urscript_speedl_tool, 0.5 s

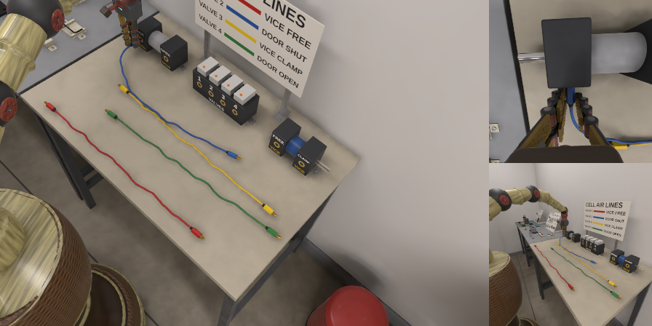R -286 1056 1120, 0 100 0, 75 0 -66, 15. Base. Camera 1115, 9 85 52, 99 -10 0

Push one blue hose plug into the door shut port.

speedl(in_tool([0.027, 0.001, 0.000, 0.00, 0.00, 0.00]), a=5)
rq_move(255)
set_base([0.000, 0.000, 0.000])
